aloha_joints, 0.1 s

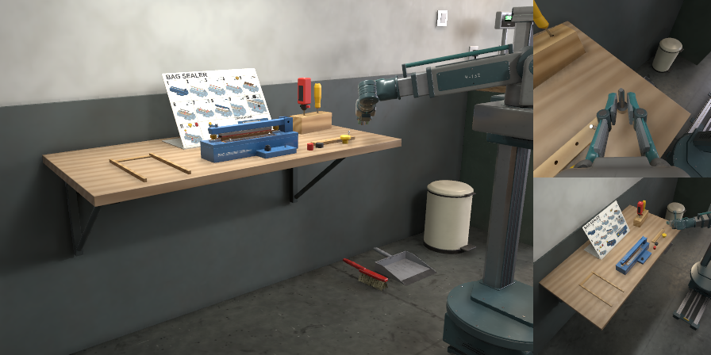R joints 52 79 30 29 -57 -76 -86, 240 -540 893, -55 -62 -56, -74 67 0, 16. Torso joints 630. Base. Camera 1687 866 1227, -55 -79 -27, -82 58 -1
[0.903, 1.378, 0.030, 0.029, -1.003, -1.322, -1.505, 0.16, 0.630, 0.000, 0.000, 0.000]

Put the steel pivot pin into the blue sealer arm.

[0.890, 1.486, 0.024, 0.024, -0.784, -1.331, -1.695, 0.08, 0.630, 0.000, 0.000, 0.000]
